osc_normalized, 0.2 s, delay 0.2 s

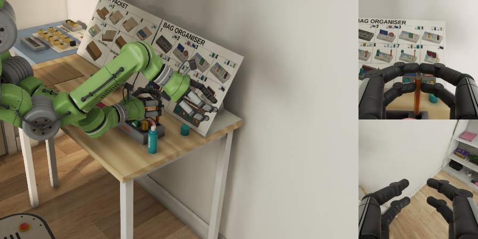R 584 -413 227, 66 -49 -57, -60 -80 0, 30, tips 18 -23 146, 18 23 147, -18 23 146, -18 -23 147. L 572 -169 144, 99 15 0, 15 -99 1, 0, tips 18 8 129, 18 -5 130, -18 -11 130, -18 11 130. Base. Camera -134 -1261 878, 50 69 -53, 83 -56 6

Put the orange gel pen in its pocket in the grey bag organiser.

[-0.001, 0.002, 0.001, 0.000, 0.000, 0.000, 0.52, 0.000, 0.000, 0.000, 0.000, 0.000, 0.000, 0.000, 0.000, 0.000, 0.000, 0.000, 0.000, -0.001, 0.003, 0.002, 0.000, 0.000, 0.000, 1.00, 0.000, 0.000, 0.000, 0.000, 0.000, 0.000, 0.000, 0.000, 0.000, 0.000, 0.000, 0.000, 0.000, 0.000, 0.000]
